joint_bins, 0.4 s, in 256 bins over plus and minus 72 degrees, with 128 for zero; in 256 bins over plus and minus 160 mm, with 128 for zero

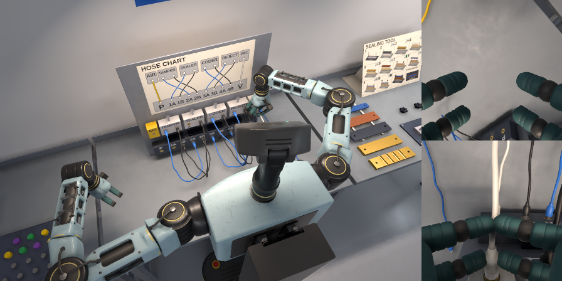R joints 98 45 -101 83 98 -87 -55, 528 -243 201, -4 0 -100, -4 100 0, 0, tips 18 -5 108, 19 8 108, -19 12 107, -19 -12 107. L joints 75 110 -74 118 101 -83 -132, 327 461 222, 9 -12 -99, 76 65 0, 40, tips 19 28 113, 19 -28 113, -19 -28 112, -19 28 112. Torso joints 789. Base. Camera -204 205 1115, 58 -16 -80, -32 -95 -4

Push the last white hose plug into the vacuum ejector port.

128 128 128 129 128 128 129 0 128 128 128 128 128 128 128 128 128 128 128 128 128 128 128 128 128 128 128 93 128 128 128 128 128 128 128 128 128 128 128 128 128 128 128 128
